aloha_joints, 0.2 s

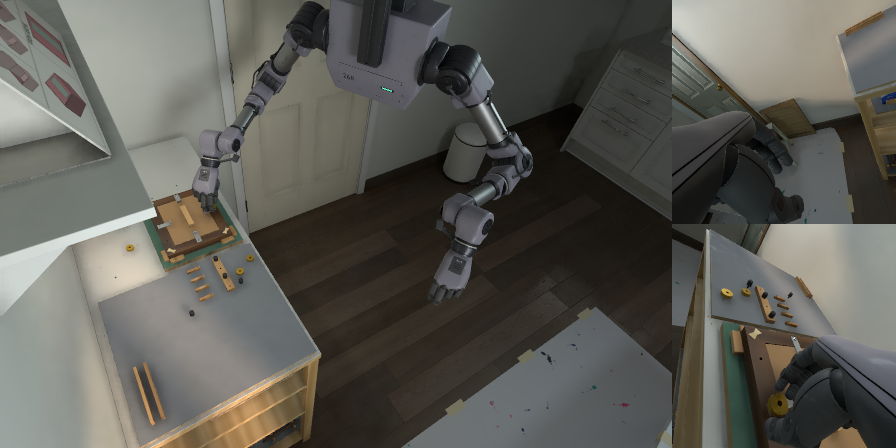R joints -24 36 102 43 -39 -17, 355 -418 64, 3 -1 -100, 95 32 3, 30, tips 15 24 124, 23 70 125, 5 69 125, -11 40 64, -27 38 58. L joints -20 42 122 25 -59 24, 401 401 202, 0 -1 -100, -100 1 0, 34, tips 15 -23 124, 23 -71 125, 5 -71 125, -11 -40 66, -27 -38 60. Torso joints 709. Base. Camera 1126 388 1142, -63 -26 -73, -46 88 8
[-0.356, 0.737, 2.130, 0.440, -1.036, 0.421, 0.35, 0.015, -0.023, 0.124, 0.023, -0.071, 0.125, 0.005, -0.071, 0.125, -0.011, -0.040, 0.066, -0.027, -0.038, 0.060, -0.414, 0.622, 1.786, 0.758, -0.677, -0.303, 0.31, 0.015, 0.024, 0.124, 0.023, 0.070, 0.125, 0.005, 0.069, 0.125, -0.011, 0.040, 0.064, -0.027, 0.038, 0.058, 0.709, 0.000, 0.000, 0.000]

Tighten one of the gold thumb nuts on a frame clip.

[-0.356, 0.736, 2.130, 0.439, -1.036, 0.421, 0.35, 0.015, -0.023, 0.124, 0.023, -0.071, 0.125, 0.005, -0.071, 0.124, -0.011, -0.040, 0.066, -0.027, -0.038, 0.059, -0.307, 0.734, 1.683, 1.255, -0.866, -0.931, 0.31, 0.015, 0.024, 0.124, 0.023, 0.069, 0.125, 0.005, 0.069, 0.125, -0.011, 0.040, 0.066, -0.027, 0.038, 0.059, 0.709, 0.000, 0.000, 0.000]
